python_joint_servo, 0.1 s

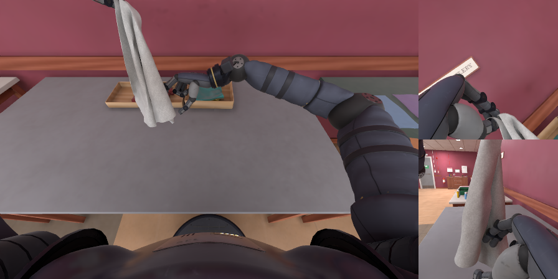R joints 82 26 -81 90 135 -41 -15, 472 113 209, -46 56 -69, 43 82 38, 44, tips 15 17 124, 23 76 125, 6 76 125, -10 40 66, -21 39 59. L joints 106 67 -61 126 69 -57 46, 497 179 452, 64 -30 -71, -64 30 -70, 0, tips 15 -35 125, 24 -48 125, 8 -49 127, -10 -43 56, -22 -41 51. Torso joints 604. Base. Head 0 54. Camera 123 0 505, 58 0 -81, 0 -100 0
right.servo_j([1.438, 0.450, -1.412, 1.576, 2.361, -0.714, -0.267])
right.gripper.move(0.044)
right.move_thumb(0.015, 0.017, 0.124)
right.move_index(0.023, 0.076, 0.125)
right.move_middle(0.006, 0.076, 0.125)
right.move_ring(-0.010, 0.040, 0.066)
right.move_little(-0.021, 0.039, 0.059)
left.servo_j([1.850, 1.177, -1.062, 2.198, 1.198, -1.000, 0.808])
left.gripper.move(0.000)
left.move_thumb(0.015, -0.035, 0.125)
left.move_index(0.024, -0.048, 0.125)
left.move_middle(0.008, -0.049, 0.127)
left.move_ring(-0.010, -0.043, 0.056)
left.move_little(-0.022, -0.041, 0.051)
torso.move(0.604)
base.move(0.000, 0.000, 0.000)
head.move(0.001, 0.948)

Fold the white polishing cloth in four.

right.servo_j([1.438, 0.451, -1.413, 1.579, 2.360, -0.712, -0.265])
right.gripper.move(0.043)
right.move_index(0.023, 0.075, 0.125)
left.move_thumb(0.017, -0.056, 0.117)
left.move_index(0.021, -0.040, 0.121)
left.move_middle(0.006, -0.038, 0.121)
left.move_ring(-0.011, -0.042, 0.056)
left.move_little(-0.021, -0.041, 0.052)
